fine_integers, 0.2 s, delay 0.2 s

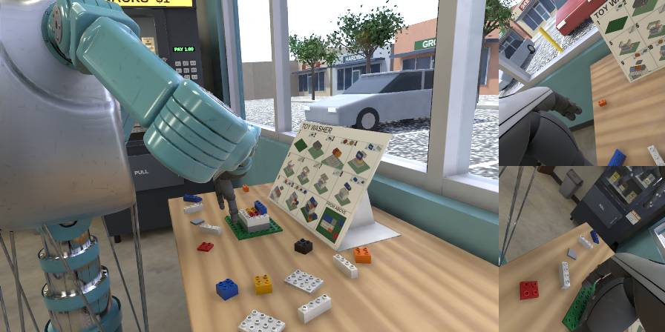R 314 -225 97, 2 0 -100, 34 94 1, 54, tips 15 0 124, 15 93 125, 6 44 74. L 396 103 243, 0 0 -100, -100 0 0, 96, tips 15 12 123, 21 -106 124, 4 -106 125. Base. Camera -122 -809 385, 64 73 -24, 74 -67 -7
31397,-22468,9731,5343,30751,87,5364,1492,-21,12421,1469,9323,12528,604,4362,7415,39621,10330,24255,-22212,22209,2,9600,1518,1199,12309,2120,-10566,12424,411,-10619,12530,0,0,0

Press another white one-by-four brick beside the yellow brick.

31934,-17748,9141,846,30590,-30,5370,1497,-23,12418,1469,9304,12530,607,4332,7393,39638,10353,24262,-22215,22214,-1,9600,1518,1199,12310,2120,-10566,12424,411,-10619,12530,6,11,0
